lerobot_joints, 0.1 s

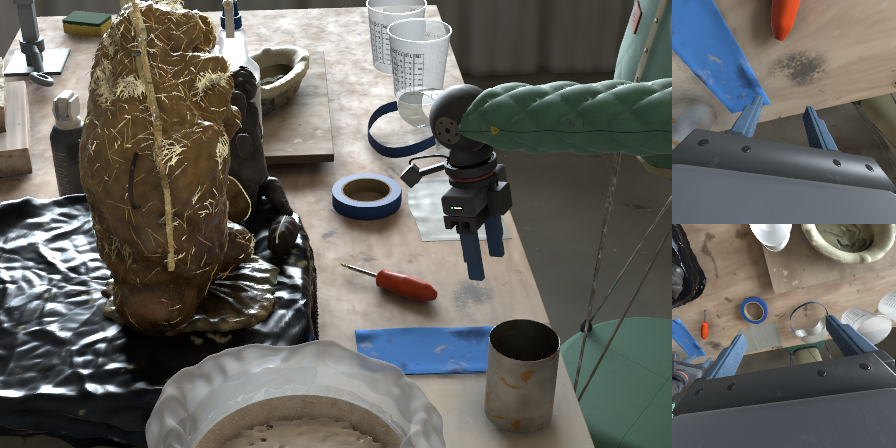R joints 114 20 -88 95 113 -98 77, 703 81 352, 0 0 -100, 0 -100 0, 110. L joints -9 106 2 127 99 -87 4, 507 524 80, -18 12 -98, -55 -84 0, 57. Torso joints 520. Camera 760 1794 911, -3 -86 -52, -100 5 -1
{"right_j1.pos": 113.7, "right_j2.pos": 20.2, "right_j3.pos": -87.7, "right_j4.pos": 94.8, "right_j5.pos": 112.9, "right_j6.pos": -98.1, "right_j7.pos": 76.6, "right_grip.pos": 100, "left_j1.pos": -8.8, "left_j2.pos": 106.0, "left_j3.pos": 2.2, "left_j4.pos": 127.2, "left_j5.pos": 99.3, "left_j6.pos": -87.2, "left_j7.pos": 4.4, "left_grip.pos": 52, "t1.pos": 519.6}

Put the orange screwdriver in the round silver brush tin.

{"right_j1.pos": 113.7, "right_j2.pos": 20.2, "right_j3.pos": -87.7, "right_j4.pos": 94.7, "right_j5.pos": 112.9, "right_j6.pos": -98.1, "right_j7.pos": 76.6, "right_grip.pos": 100, "left_j1.pos": -11.2, "left_j2.pos": 106.1, "left_j3.pos": 4.5, "left_j4.pos": 126.4, "left_j5.pos": 99.3, "left_j6.pos": -85.4, "left_j7.pos": 4.3, "left_grip.pos": 52, "t1.pos": 519.6}
